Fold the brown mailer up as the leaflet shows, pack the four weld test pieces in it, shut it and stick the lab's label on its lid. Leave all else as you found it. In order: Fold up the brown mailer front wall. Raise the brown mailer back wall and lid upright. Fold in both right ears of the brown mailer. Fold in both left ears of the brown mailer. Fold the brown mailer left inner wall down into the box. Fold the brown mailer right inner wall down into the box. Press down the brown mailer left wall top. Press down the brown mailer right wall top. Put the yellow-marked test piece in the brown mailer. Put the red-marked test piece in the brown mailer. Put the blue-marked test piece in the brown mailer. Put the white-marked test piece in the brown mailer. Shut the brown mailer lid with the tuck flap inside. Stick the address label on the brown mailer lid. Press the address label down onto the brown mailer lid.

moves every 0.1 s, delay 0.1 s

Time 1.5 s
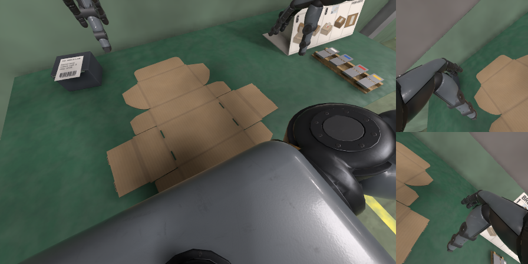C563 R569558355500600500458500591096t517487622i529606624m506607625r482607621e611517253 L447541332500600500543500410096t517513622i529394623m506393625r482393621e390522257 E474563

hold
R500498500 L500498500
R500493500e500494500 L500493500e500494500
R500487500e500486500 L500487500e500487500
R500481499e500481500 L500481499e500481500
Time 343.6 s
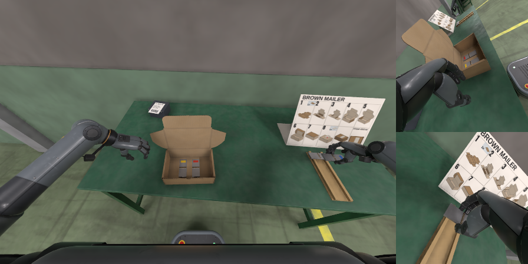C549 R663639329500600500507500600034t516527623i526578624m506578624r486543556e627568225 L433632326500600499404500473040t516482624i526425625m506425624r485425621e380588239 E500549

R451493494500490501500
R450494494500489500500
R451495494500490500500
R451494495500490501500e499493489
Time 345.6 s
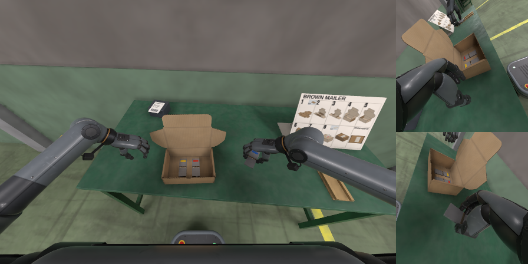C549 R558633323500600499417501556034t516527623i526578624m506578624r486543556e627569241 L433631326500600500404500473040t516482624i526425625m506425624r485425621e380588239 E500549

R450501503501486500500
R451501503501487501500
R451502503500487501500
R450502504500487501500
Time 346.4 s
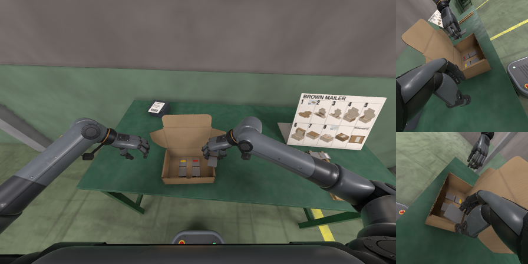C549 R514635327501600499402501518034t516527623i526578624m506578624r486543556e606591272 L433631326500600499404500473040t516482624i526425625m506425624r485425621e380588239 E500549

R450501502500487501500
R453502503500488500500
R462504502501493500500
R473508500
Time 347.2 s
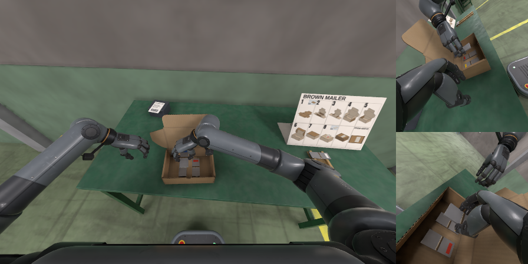C549 R484640328501600499400501498034t516527623i526578624m506578624r486543556e584597287 L433631326500600500404500473040t516482624i526425625m506425624r485425621e380588239 E500549

R497519499
R498519499
R499519499
R500521499
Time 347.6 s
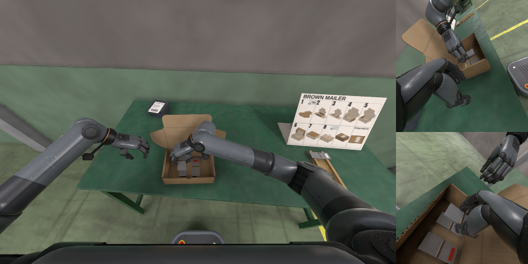C549 R482649328501600499400501499034t516527623i526578624m506578624r486543556e582600285 L433631326500600499404500473040t516482624i526425625m506425624r485425621e380588239 E500549

R500521499
R501519500
R501511500
hold
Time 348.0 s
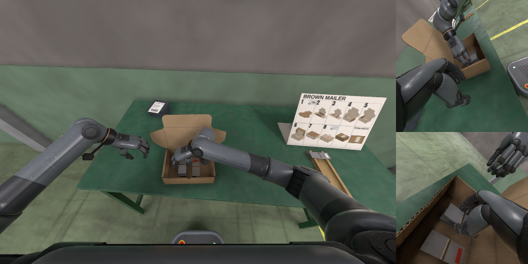C549 R483658328501600499400501499034t516527623i526578624m506578624r486543556e581602284 L433631326500600499404500473040t516482624i526425625m506425624r485425621e380588239 E500549

hold
R500500500
R500502500
R500503499
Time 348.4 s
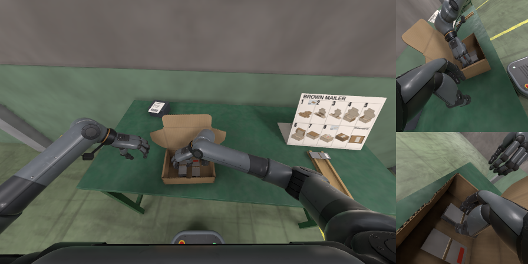C549 R482658328500600499400500499034t516527623i526578624m506578624r486543556e581603284 L433631326500600499404500473040t516482624i526425625m506425624r485425621e380588239 E500549

R500503499
R500503499
R500504499501500500500t504520494
R500504500
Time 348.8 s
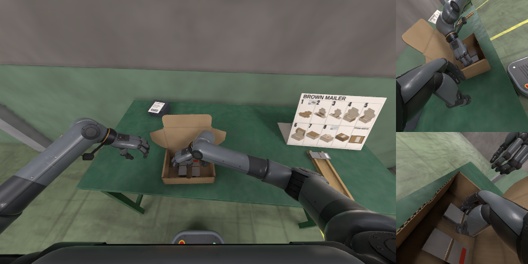C549 R482660327501600500400501499034t516527623i526578624m506578624r486543556e581603283 L433631326500600499404500473040t516482624i526425625m506425624r485425621e380588239 E500549

R500504500
R500504500
R500504500
R500504499500500501500
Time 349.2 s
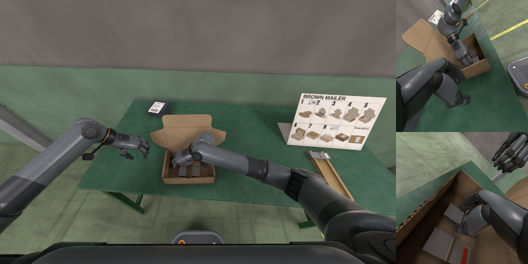C549 R482662328500600500400500499034t518527623i526578624m506578624r486543556e580604283 L433631326500600500404500473040t516482624i526425625m506425624r485425621e380588239 E500549

R500499500500500500500
R501499500t501520494m500490497
hold
hold
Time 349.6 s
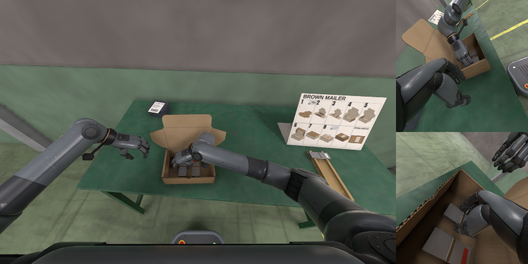C549 R482662327500600500400500499034t517527623i526578624m506578624r486543556e580604283 L433631326500600499404500473040t516482624i526425625m506425624r485425621e380588239 E500549

hold
hold
R500500500t502518495i499490499
Rt501508498i500495499m500495499
R500500499t500499500i500501500m500501500
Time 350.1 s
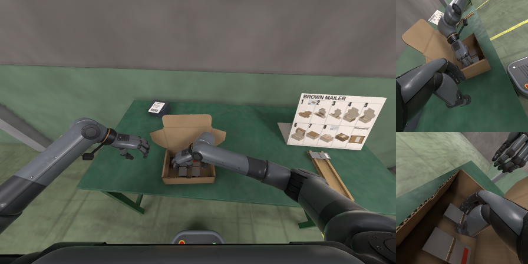C549 R482662328500600500400500499034t517527623i526578625m506578624r486543556e580604283 L433631326500600500404500473040t516482624i526425625m506425624r485425621e380588239 E500549

Rt500499500
Rt500499500i500502500m500502500
Rt500499500i500502500m500502500
Rt500497500i500504500m500504500
Rt500487500i501506500m500506500r500498504
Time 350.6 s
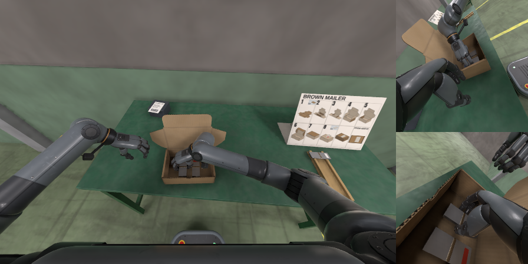C549 R482662327500600500400500499040t516524623i527581624m506581624r486543556e580604283 L433631326500600500404500473040t516482624i526425625m506425624r485425621e380588239 E500549

Rt501484500i500504500m500504500r500497506
Ri500501500m500501500r500498507
Rt500495500i500498500m500498500r500499506
Rt499500500i500497500m500497500r500500505
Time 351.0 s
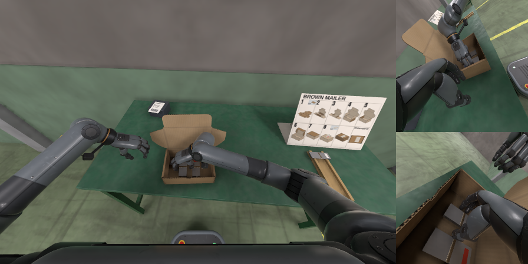C549 R482662327500600500400500499057t517510623i527584624m506584624r487540563e580604283 L433631326500600500404500473040t516482624i526425625m506425624r485425621e380588239 E500549

hold
hold
R501493500t500501500
R501486501
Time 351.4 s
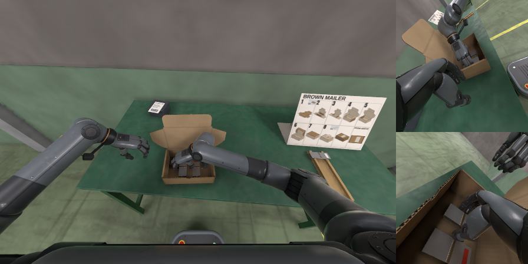C549 R482661327500600500400500499055t516511623i527582624m506582624r487540566e581603283 L433631326500600499404500473040t516482624i526425625m506425624r485425621e380588239 E500549

R500483501
R500482501
R501476501
R503469501
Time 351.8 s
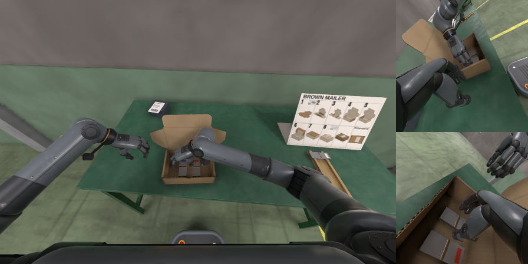C549 R483653328500600500400500499054t516511623i527582624m506582624r487541567e582601284 L433631326500600499404500473040t516482624i526425625m506425624r485425621e380588239 E500549

R504465500
R505466499
R511474500
R519484500499499500500
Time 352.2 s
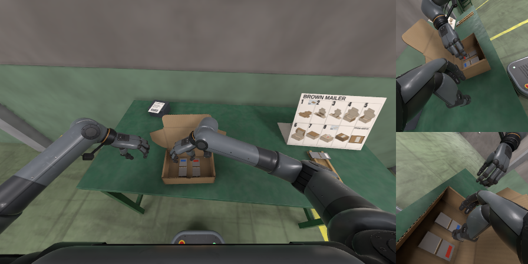C549 R486639328500600500400500499054t516511623i527582624m506582624r487541567e586597286 L433631326500600499404500473040t516482624i526425625m506425624r485425621e381588239 E500549

R523489500
R525490500500501500500
R534494498500506500500
R544497497500511500500
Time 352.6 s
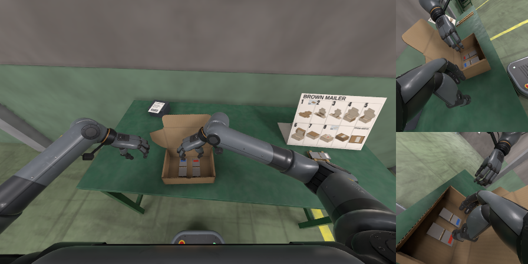C549 R497635327500600500400500502054t516511623i527582624m506582624r487541567e596594281 L433631326500600499404500473040t516482624i526425625m506425624r485425621e381588239 E500549

R550498497499513500500
R551497498499513500500
R550498498500513500500
R549500497500513499500
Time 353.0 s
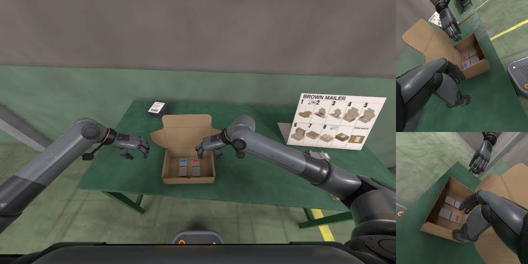C549 R519634327499600500402499522054t516511623i527582624m506582624r487541567e611589266 L433631326500600500404500473040t516482624i526425625m506425624r485425621e380588239 E500549

R548500497500513499500
R549500497499514500500
R549500496499514500500
R549500495500513500500
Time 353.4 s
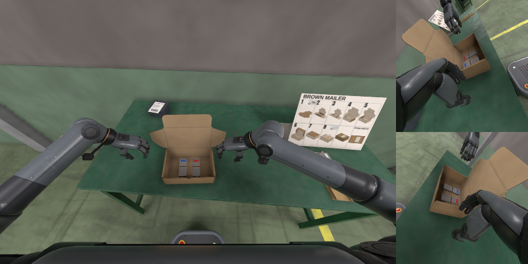C549 R540634325499600500409500541054t516511623i527582624m506582624r487541567e622579251 L433631326500600499404500473040t516482624i526425625m506425624r485425621e380588239 E500549

R549499496500513500500
R548499497500513499500
R549499497500513499500
R549499497499513500500
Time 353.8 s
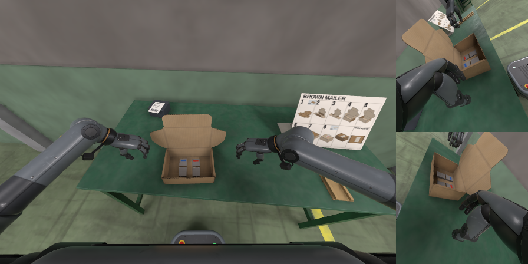C549 R562633323500600500419499558054t516511623i527582624m506582624r487541567e628563237 L433631326500600499404500473040t516482624i526425625m506425624r485425621e380588239 E500549

R546499501499514500500
R544500506500515499500
R543501508500516499500
R542501507500516500500
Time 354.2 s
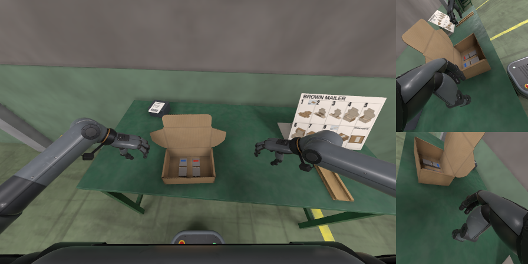C549 R581633325500600500434500575054t516511623i527582624m506582624r487541567e629552231 L433631326500600499404500473040t516482624i526425625m506425624r485425621e380588239 E500549

R542501507500515500500
R543501507500515499500
R543501507500515499500
R543502507500515499500
